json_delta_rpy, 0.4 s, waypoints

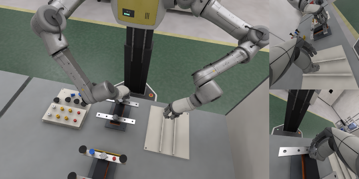R 496 3 102, 0 0 -100, -84 54 0, 22, tips 15 31 134, 25 70 135, 7 68 135, -11 43 70. L 540 296 134, 0 0 -100, -37 93 0, 40, tips 14 -23 134, 26 -79 135, 7 -79 135, -11 -43 71. Base. Camera 968 138 860, -59 -8 -80, -20 98 5

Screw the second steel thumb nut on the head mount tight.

{"right": {"position": {"x": -1.0, "y": 0.2, "z": -0.5}, "rotation": {"roll": 0.1, "pitch": 0.1, "yaw": -35.5}, "grip": 0.05, "thumb": {"thumb_x": 2.2, "thumb_y": 20.9, "thumb_z": -6.3}, "index": {"index_x": -0.7, "index_y": -11.1, "index_z": -3.1}, "middle": {"middle_x": -1.2, "middle_y": -9.6, "middle_z": -3.5}, "ring": {"ring_x": 0.0, "ring_y": 0.0, "ring_z": -4.3}}, "left": {"position": {"x": -0.3, "y": -0.7, "z": 0.4}, "thumb": {"thumb_x": 0.2, "thumb_y": -0.1, "thumb_z": 0.0}, "index": {"index_x": 0.0, "index_y": -0.1, "index_z": 0.0}, "middle": {"middle_x": 0.0, "middle_y": -0.1, "middle_z": 0.0}, "ring": {"ring_x": 0.0, "ring_y": 0.0, "ring_z": 0.1}}, "base": {"forward": -0.1, "left": 0.0, "turn_left": 0.0}}
